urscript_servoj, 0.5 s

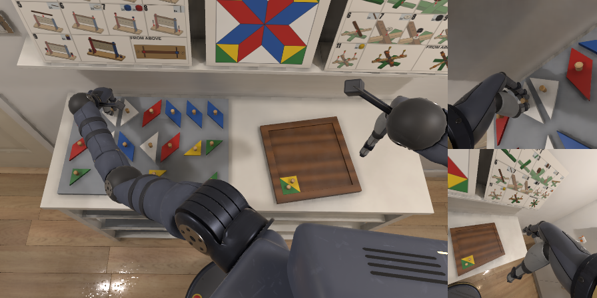R joints 116 6 -84 104 -99 98 -83, 433 86 465, 0 0 -100, 100 0 0, 96, tips 15 -12 123, 21 106 124, 4 106 125, -13 107 122, -28 104 102. L joints -14 46 63 46 56 -54 -41, 201 825 39, 0 0 -100, -77 -64 0, 6, tips 15 -34 125, 24 -53 126, 6 -58 126, -10 -40 66, -21 -39 59. Torso joints 834. Base. Camera -24 141 1057, 33 25 -91, 65 -76 3
servoj([2.0250, 0.0961, -1.4602, 1.8135, -1.7351, 1.7045, -1.4459]) # right
rq_move(0) # right
set_thumb([0.015, -0.012, 0.123]) # right
set_index([0.021, 0.106, 0.124]) # right
set_middle([0.004, 0.106, 0.125]) # right
set_ring([-0.013, 0.107, 0.122]) # right
set_little([-0.028, 0.104, 0.102]) # right
servoj([-0.2512, 0.7998, 1.1034, 0.8093, 0.9709, -0.9416, -0.7075]) # left
rq_move(239) # left
set_thumb([0.015, -0.034, 0.125]) # left
set_index([0.024, -0.053, 0.126]) # left
set_middle([0.006, -0.058, 0.126]) # left
set_ring([-0.010, -0.040, 0.066]) # left
set_little([-0.021, -0.039, 0.059]) # left
set_torso([0.834])
set_base([0.000, 0.000, 0.0000])

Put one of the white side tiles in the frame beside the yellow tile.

servoj([-0.3219, 0.7679, 1.1320, 0.9918, 0.9527, -1.0278, -0.6087]) # left
rq_move(255) # left
set_thumb([0.015, -0.037, 0.124]) # left
set_index([0.024, -0.053, 0.125]) # left
set_middle([0.006, -0.055, 0.125]) # left
set_ring([-0.010, -0.040, 0.063]) # left
set_little([-0.021, -0.039, 0.058]) # left
